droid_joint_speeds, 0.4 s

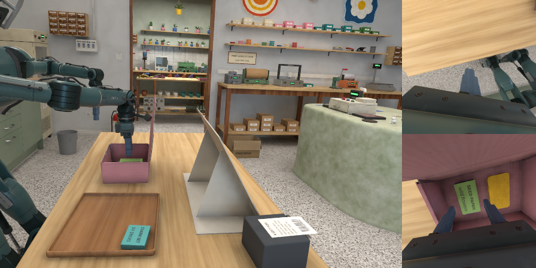R joints 83 3 -94 66 81 -81 64, 522 34 873, 7 0 -100, 0 -100 0, 65. L joints 85 88 -89 121 93 -84 6, 344 372 933, 0 -10 -100, -44 -89 9, 0. Torso joints 386. Base. Camera 595 -1142 1244, 18 95 -24, 98 -17 5

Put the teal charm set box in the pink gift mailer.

[0.13, 0.56, 0.09, 0.65, 0.09, -0.16, -0.34, 0.41, 0.00, 0.00, 0.00, 0.00, 0.00, 0.00, 0.00, 1.00, -0.001, 0.000, 0.000, 0.000]
